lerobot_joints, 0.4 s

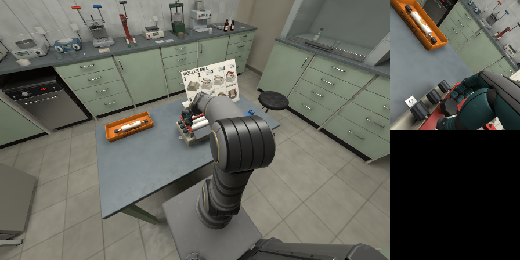R joints 26 -3 5 123 32 31 -51, 447 -82 139, -2 0 -100, 99 11 -2, 38, tips 13 14 105, 18 64 106, 3 65 106. Torso joints 514. Base. Head -29 50. Camera 7 121 642, 56 -32 -76, -49 -87 0
{"j1.pos": 25.9, "j2.pos": -2.7, "j3.pos": 5.3, "j4.pos": 123.3, "j5.pos": 32.5, "j6.pos": 30.6, "j7.pos": -51.0, "grip.pos": 47, "thumb_x.pos": 12.6, "thumb_y.pos": 14.1, "thumb_z.pos": 104.9, "index_x.pos": 17.5, "index_y.pos": 64.1, "index_z.pos": 105.5, "middle_x.pos": 3.0, "middle_y.pos": 65.1, "middle_z.pos": 105.7, "t1.pos": 513.5, "forward.pos": 0.0, "left.pos": 0.0, "turn_left.pos": 0.0, "pan.pos": -29.3, "tilt.pos": 49.8}

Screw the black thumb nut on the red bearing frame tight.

{"j1.pos": 28.7, "j2.pos": 10.6, "j3.pos": 1.6, "j4.pos": 107.7, "j5.pos": 42.3, "j6.pos": 59.6, "j7.pos": -98.1, "grip.pos": 46, "thumb_x.pos": 12.7, "thumb_y.pos": 14.2, "thumb_z.pos": 105.0, "index_x.pos": 17.6, "index_y.pos": 64.2, "index_z.pos": 105.5, "middle_x.pos": 3.0, "middle_y.pos": 65.0, "middle_z.pos": 105.8, "t1.pos": 513.5, "forward.pos": 0.0, "left.pos": 0.0, "turn_left.pos": 0.0, "pan.pos": -29.2, "tilt.pos": 49.7}
